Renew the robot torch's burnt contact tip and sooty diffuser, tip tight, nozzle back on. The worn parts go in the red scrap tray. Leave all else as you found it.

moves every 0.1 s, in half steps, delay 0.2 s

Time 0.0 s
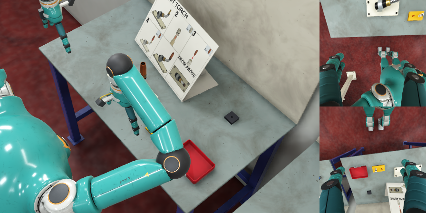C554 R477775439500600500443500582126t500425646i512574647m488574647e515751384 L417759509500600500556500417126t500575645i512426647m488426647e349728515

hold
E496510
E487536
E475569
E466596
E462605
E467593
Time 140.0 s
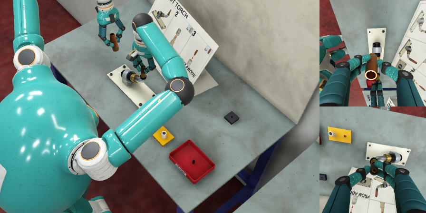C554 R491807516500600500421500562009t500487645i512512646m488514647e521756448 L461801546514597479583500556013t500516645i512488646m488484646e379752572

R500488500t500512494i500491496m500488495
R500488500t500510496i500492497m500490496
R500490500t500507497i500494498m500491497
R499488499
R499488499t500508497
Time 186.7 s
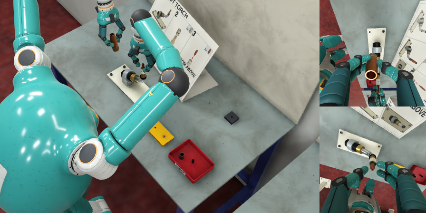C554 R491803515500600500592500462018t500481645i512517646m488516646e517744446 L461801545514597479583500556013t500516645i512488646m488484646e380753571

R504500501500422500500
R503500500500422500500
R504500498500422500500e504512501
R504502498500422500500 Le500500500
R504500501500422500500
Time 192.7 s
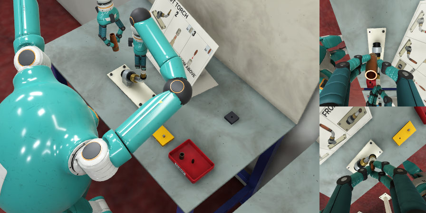C554 R489803517500600500490500400000t500491645i512509647m488500643e520761451 L461801546514597479583500556013t500516645i512488646m488484646e379753571

R503498503501570501500
R503500503500578500500
R504500501500580500500
R504500501500580500500
R504498501500580500500e497486497
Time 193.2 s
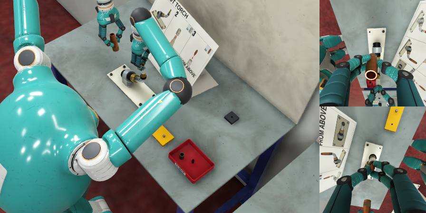C554 R490803518500600500434500425000t500491645i512509647m488500643e520760451 L461801546514597479583500556013t500516645i512488646m488484646e379753571

R504500501500580500500 Le500500500
R506500500500580500500
R504500498500580500500e498488496
R504498498499578499500 Le500500500
R503500497500578500500e500484494
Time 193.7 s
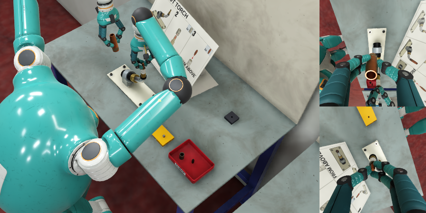C554 R491803518500600500401500489000t500491645i512510647m488500643e520757451 L461801546514597479583500556013t500516645i512488646m488484646e379752571

R504502496500580500500
R503496497501580499500t500509496i500487494
R503500497500580500500
R503498497500580500500e497484494
R501498499500578500500
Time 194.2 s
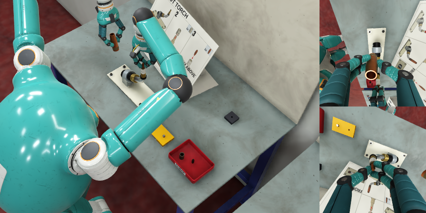C554 R492804518500600500419500559000t500492644i512510647m488500643e520755449 L461801545514597479583500556013t500516645i512488646m488484646e379752571

R501498496500578500500
R501498496500580500500
R500498497500580500500e496482493
R500498497500580500500 Le500498500
R498498496500580500500
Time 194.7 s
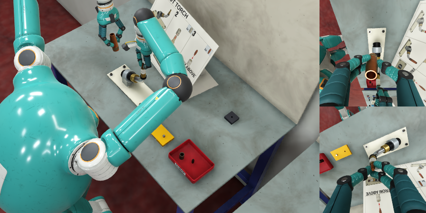C554 R492804518500600500479500598000t500491644i512510647m488500643e519751448 L462801545514597479583500556013t500516645i512488646m488484646e380753572

R498498496501578499500
R498500496500578500500
R500498497500580500500
R497498497500580500500
R497498497500580500500e493480493
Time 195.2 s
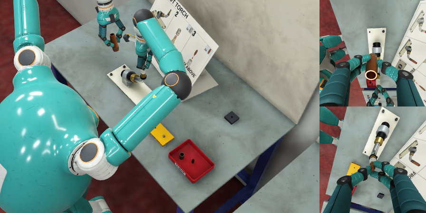C554 R492804517500600500550500587000t500491645i512510647m488500643e518747446 L461801545514597479583500556013t500516645i512488646m488484646e380753571

R497498497500580500500
R497498497500580500500
R497498497500578500500
R499498499500580500500e489478495
R497498500500580500500
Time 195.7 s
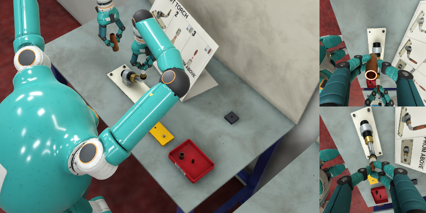C554 R492804516500600500597500523000t500491645i512510647m488500643e516742445 L461801546514597479583500556013t500516645i512488646m488484646e380753572

R497498500501580499500
R497498500500578500500
R497498500500576500500e484478499
R497498500500564500500
R499500501500546500500
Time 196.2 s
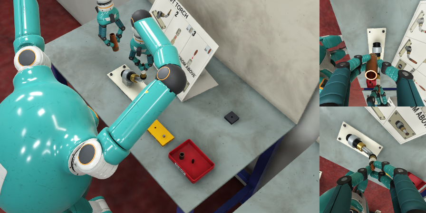C554 R491804516500600500591500460000t500491645i512509647m488500643e513737445 L461801546514597479583500556013t500516645i512488646m488484646e379753572

R500500500500524500500
hold
R501498499500502500500
hold
hold
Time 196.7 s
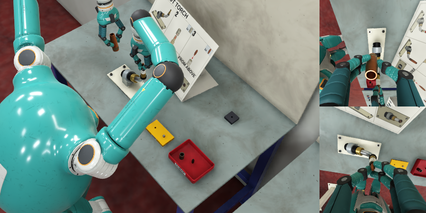C554 R490804516500600500580500440000t500491645i512509647m488500643e512736445 L461801546514597479583500556013t500516645i512488646m488484646e380753572

Rt500507497i500490496
Rt500502499i500496499m500499500
Rt500499500i500501500m500501500
Rt500498500i500502500m500503500
R500500500t500497500i500504500m500504500
Rt500497500i500505500m500505501
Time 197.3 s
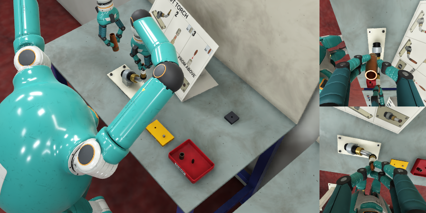C554 R491803516500600500580500440000t500489645i512510647m488500643e512736445 L461801545514597479583500556013t500516645i512488646m488484646e380753572

Rt500493500i500506500m500511502
Rm500511503
Rt500497500m500510502
hold
R500500500500496500500m500504501
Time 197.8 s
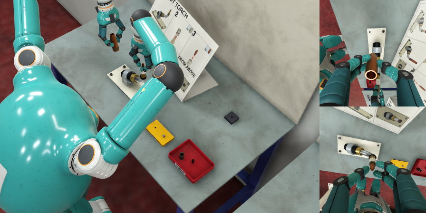C554 R491803516500600500580500440016t500482645i512517647m488513646e512736445 L461801545514597479583500556013t500516645i512488646m488484646e380753572

R500500500500484500500
R501500499500466500500
R504498498500444500500
R506500497500430500500e511514500
R504500498500424500500
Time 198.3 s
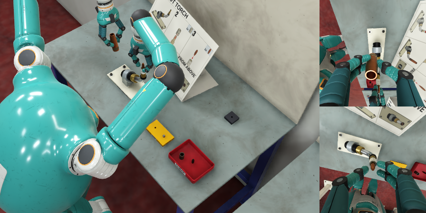C554 R491803516500600500590500456017t500482645i512517647m488517646e513738445 L461801545514597479583500556013t500516645i512488646m488484646e380753572

R503500500500422500500
R504500501500420500500
R506500500500420500500e510514501
R504500501500420500500
R501500501500420500500
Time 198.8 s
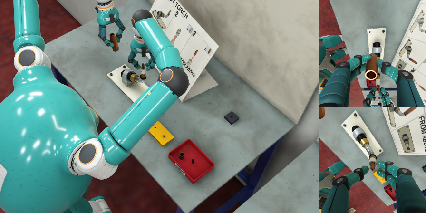C554 R492803516500600500597500526018t500482645i512517647m488517646e516742445 L461801545514597479583500556013t500516645i512488646m488484646e379753572

R501504501500422500500
R503500503500422500500e506514503
R503500503500420500500
R502500504500420500500
R502502504500420500500
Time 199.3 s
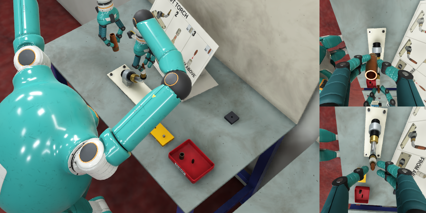C554 R493803517500600500555500584018t500482645i512517647m488517646e518747446 L461801545514597479583500556013t500516645i512488646m488484646e380753571

R502500504500420500500e500512506
R502500504500422500500 Le500502500
R500498503500422500500
R497494506501420499500
R500508503499420499500
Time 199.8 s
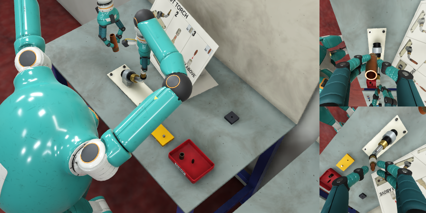C554 R492803518500600500484500599018t500482645i512517647m488517646e519750447 L461801546514597479583500556013t500516645i512488646m488484646e379753571

R499500504500420500500
R497500503499420501500
R497500503500422500500e500508506
R496500502500422500500
R496498502500420500500
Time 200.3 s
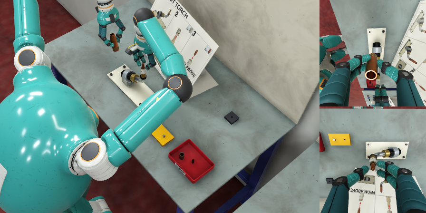C554 R492804518500600500422500562018t500482645i512517647m488517646e520755449 L461801545514597479583500556013t500516645i512488646m488484646e379752571

R496504502500420500500
R494500503500420500500
R494500500500420500500e499504504
R496500499500422500500
R496498499500422500500
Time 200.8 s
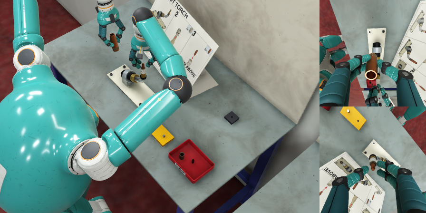C554 R490804519500600500400500494018t500482645i512517647m488517646e520757451 L461801545514597479583500556013t500516645i512488646m488484646e379752571

R496498499500420500500
R497500497500420500500
R497500497500422500500e503506500
R497500497500420500500 Le500502500
R498500496500420500500
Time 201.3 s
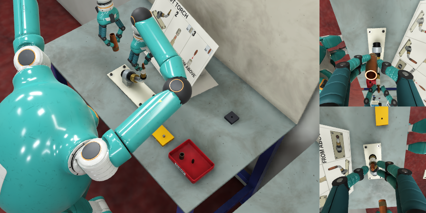C554 R490803518500600500430500428018t500482645i512517647m488517646e520760451 L461801545514597479583500556013t500516645i512488646m488484646e380753572

R498494496501424499500
R498506496500438500500
R499500499500454500500
R499500499500474500500
hold
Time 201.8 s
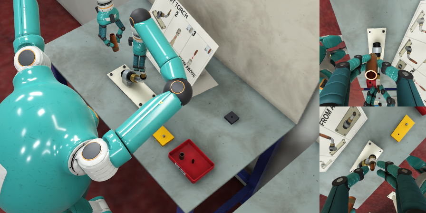C554 R490803517500600500488500401018t500482645i512517647m488517646e521762451 L461801545514597479583500556013t500516645i512488646m488484646e380753571

hold
hold
Rt500501500i500498499m500499500
R501500501t500505498i500494498m500496499
Rt500501500i500498500m500499500
Rt500505498i500495498m500496498
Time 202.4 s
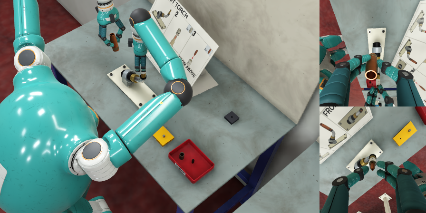C554 R490803517500600500495500400015t500483645i512516646m488516646e521762451 L461801545514597479583500556013t500516645i512488646m488484646e379753571

Rt500500501i500500501m500499500
Rt500503499i500498499m500497499
Rt500500501i500499501m500500501
Rt500503501i500496501m500497501
Ri500497501
Rt500503500i500495500m500496500
Rt500505500i500499499m500495500
Rt500501500m500495500
Rt500499500m500495500
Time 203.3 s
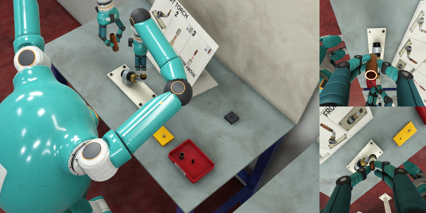C554 R490803517500600500495500400004t500489645i512510647m488509646e521762451 L461801545514597479583500556013t500516645i512488646m488484646e379753571

Rt500503499i500497499m500499499
Rt500508497i500493498m500497498
Rt500511496i500491497m500496497
Rt500507497i500493498m500498499
hold
Rt500506497
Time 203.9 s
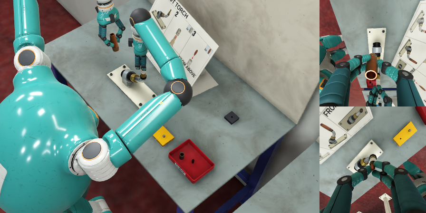C554 R490803517500600500495500400000t500491645i512510647m488503644e521762451 L461801546514597479583500556013t500516645i512488646m488484646e379753571

R500500500500510500500m500499500
R501502501500524500500t500507497i500493497
R501502501500544500500i500492497
R501502501500564500500
R503502503500576500500e497488497
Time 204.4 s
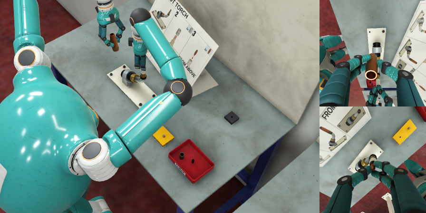C554 R490804517500600500483500401000t500491645i512510647m488503645e520762452 L461801545514597479583500556013t500516645i512488646m488484646e379753571

R503500503500578500500t500508496m500499499 Le500500500
R503500503500580500500t500509496i500491496m500498499e499488499
R504502501500580500500t500508496i500491496 Le501508501
R503498500500578500500t500508496i500490496
R503500500501580501500t500510496i500489496m500497499
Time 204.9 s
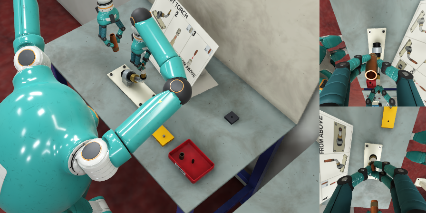C554 R490804518500600500423500436000t500492645i512510647m488502644e520759451 L461802545514597479583500556013t500516645i512488646m488484646e380754572

R504500498501580501500
R503500500500578500500t500511495i500488495
R503500500499578499500
R503500500500580500500
R504500498500580500500e500486494
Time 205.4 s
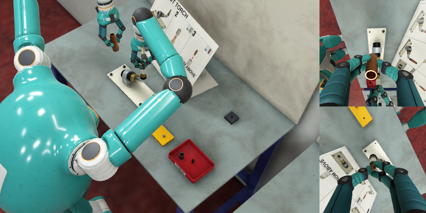C554 R491804518500600500400500503000t500492645i512510647m488502644e520757450 L461801546514597479583500556013t500516645i512488646m488484646e380753571

R504500498500580500500t500506497i500491497m500500499
R504500498500580500500t500505498i500492497m500501500
R504500498500580500500t500503499i500493498m500502501e500488494
R503500497501580499500t500505498i500492497 Le501506501
R503500497501580499500t500507497i500491497m500499500e498484493
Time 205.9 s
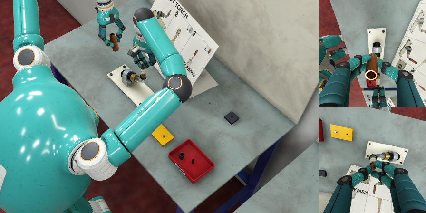C554 R492804518500600499428500570000t500492645i512510647m488502644e520754449 L461801545514597479583500556013t500516645i512488646m488484646e379752571

R503500497500580500500t500508496i500491496m500498499
R500498497500580500500t500509496i500490496m500497499
R501500496500580500500t500511495i500489495m500496498e498482493
R500500497500578500500i500488495 Le500498500
R500500497500578500500e496482493
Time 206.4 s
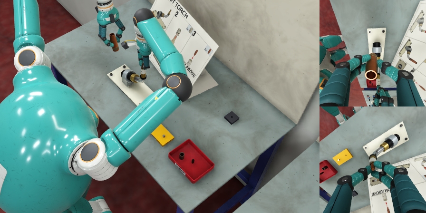C554 R492804517500600500494500600000t500492645i512510647m488502644e519750447 L461801545514597479583500556013t500516645i512488646m488484646e379752571

R500502497500580500500t500512495
R499500499501580499500
R499502499500580500500
R499502499500580500500e491480497
R499502499500580500500
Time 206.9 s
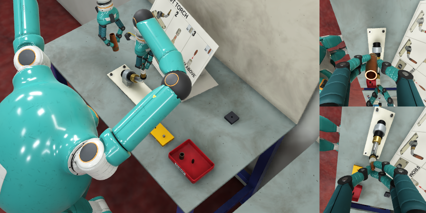C554 R492804516500600500562500578000t500492645i512510647m488501644e518746446 L461801545514597479583500556013t500516645i512488646m488484646e379753572

R499502499500580500500
R499502501500580500500
R499502501500580500500e486480498
R499502501500580500500
R499502501500580500500
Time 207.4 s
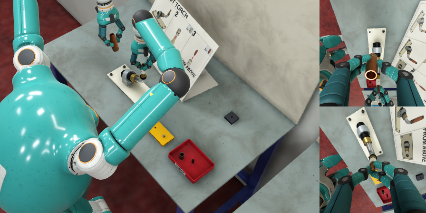C554 R491804516500600500599500516000t500492645i512510647m488501644e516741445 L461801545514597479583500556013t500516645i512488646m488484646e380753572

R499500501499578499500
R499502501499570499500e484480502
R500502503500556500500
R501502501500536500500
R503502500500516500500
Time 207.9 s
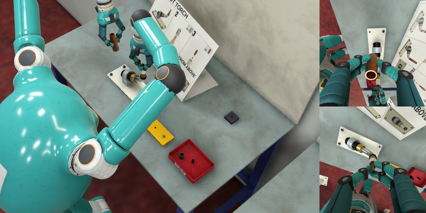C554 R490804516500600500587500450000t500492645i512510647m488501644e512737445 L461801546514597479583500556013t500516645i512488646m488484646e380753572

hold
hold
Rt500508496i500490496
Rt500503499i500497499m500499500
Rt500499500i500501500m500501500
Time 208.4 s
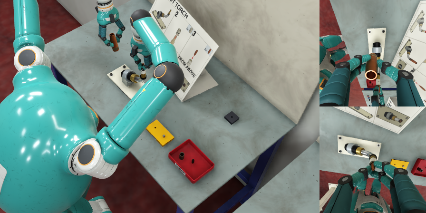C554 R490804516500600500580500440000t500492645i512510647m488501644e512736445 L461801545514597479583500556013t500516645i512488646m488484646e380753572

Rt500498500i500502500m500503500
Rt500497500i500503500m500504500
Rt500496500i500504500m500505500
Rt500492500i500506500m500511502
Rt500492499i500504499m500511502
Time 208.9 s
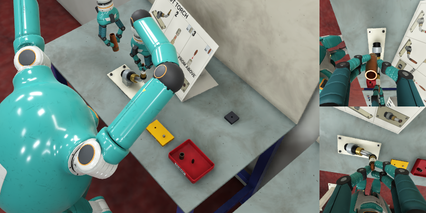C554 R491804516500600500580500440004t500488646i512513647m488505644e512736445 L461801545514597479583500556013t500516645i512488646m488484646e380753572

Rt500495500i500502500m500509502
Rt500499500
R500500500500496500500m500503501
R500500500500484500500
R501500499500466500500
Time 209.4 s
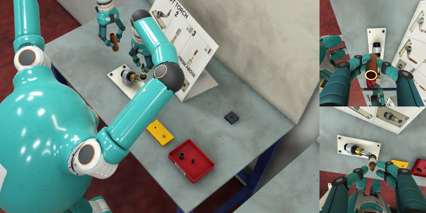C554 R491804516500600500581500441018t500481645i512517647m488516646e512737445 L461801545514597479583500556013t500516645i512488646m488484646e380753572

R503500497500446500500
R503500497500430500500e510512498
R504500498500422500500
R504500498500420500500
R506500500500420500500
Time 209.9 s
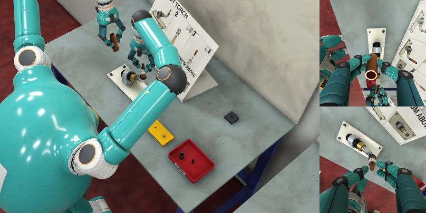C554 R491804516500600500599500489018t500482645i512517647m488517646e515740445 L461801545514597479583500556013t500516645i512488646m488484646e380753572

R503500500500422500500e509514503
R503500503500422500500
R503500503500420500500
R504502501500420500500
R503500503500420500500e504514504
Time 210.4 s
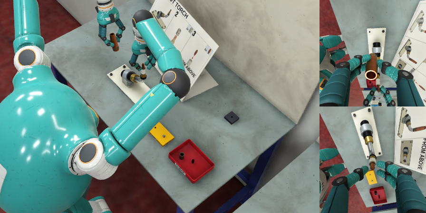C554 R492804516500600500581500559018t500482645i512517647m488517646e518745446 L461801545514597479583500556013t500516645i512488646m488484646e380753572

R502500504500420500500
R502500504500420500500
R502500504500422500500
R502502504500422500500e502512507
R502500504500420500500
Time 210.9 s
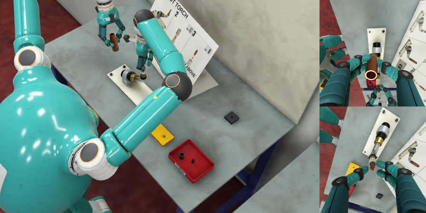C554 R493804517500600500521500598018t500482645i512517647m488517646e519750447 L461801545514597479583500556013t500516645i512488646m488484646e380753572

R499500504500420500500
R499502504500420500500
R500500503500420500500e500508506
R497498503500422500500
R497500503501420499500
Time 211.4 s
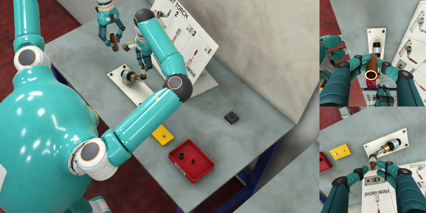C554 R492804518500600500450500586018t500482645i512517647m488517646e520753448 L461801546514597479583500556013t500516645i512488646m488484646e379753572

R497504503500420500500
R497498503500422500500
R496498502500422500500e497506506
R496500502500420500500 Le500506500
R496500502500420500500e499506504
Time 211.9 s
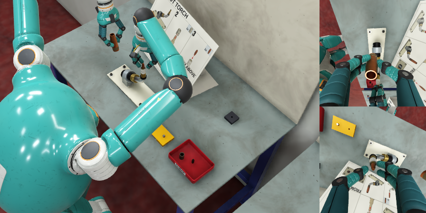C554 R491804518500600500405500530018t500482645i512517647m488517646e520756450 L461801546514597479583500556013t500516645i512488646m488484646e379751571

R496506499499422499500 Le501514501
R494488500501420499500e497494500
R497508497499420501500
R497494500500420500500
R497504497500422500500
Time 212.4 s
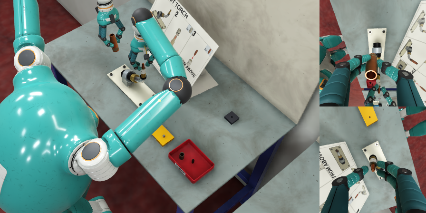C554 R490803518500600500409500458018t500482645i512517647m488517646e520758451 L461801545514597479583500556013t500516645i512488646m488484646e379752571

R496500496500422500500e503506500
R496500496500420500500
R497500497500420500500
R497498497500424500500
R498504496500438500500e501504499
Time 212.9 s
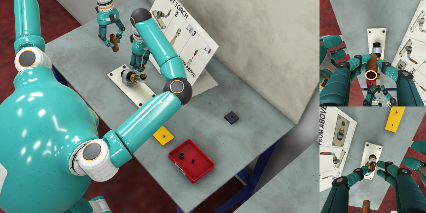C554 R490803517500600500461500408018t500482645i512517647m488517646e520761452 L461801545514597479583500556013t500516645i512488646m488484646e380754571

R500502497500454500500 Le500494500
R500500500500474500500
Lt500471485i500520491m500531482
hold
hold
